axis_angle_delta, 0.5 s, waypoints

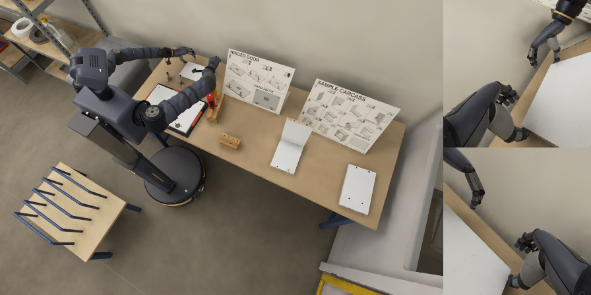R 749 -99 37, 44 11 -89, 85 26 45, 59, tips 12 9 124, 21 83 125, 4 83 125, -13 83 122, -28 85 109. L 738 101 37, 33 -30 -89, -64 62 -45, 61, tips 12 -7 124, 21 -83 125, 3 -83 125, -12 -83 122, -28 -86 109. Base. Camera -208 -839 1282, 30 28 -91, 47 -87 -11

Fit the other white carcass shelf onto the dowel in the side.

right position: -1.9 0.3 4.7; rotation: 0.98 0.16 -0.15 0.6; gripper: 4.3; thumb: 1.6 0.8 -0.1; index: 0.0 0.0 0.0; middle: 0.0 0.0 0.0; ring: 0.0 0.1 0.0; little: 0.0 0.1 0.0
left position: -1.9 -0.5 4.6; rotation: -1.00 0.02 0.09 0.9; gripper: 4.4; thumb: 1.3 -1.6 -0.1; index: 0.0 0.0 0.0; middle: 0.0 0.0 0.0; ring: 0.0 0.0 0.0; little: 0.0 0.1 0.0
base: 0.0 0.0 0.0
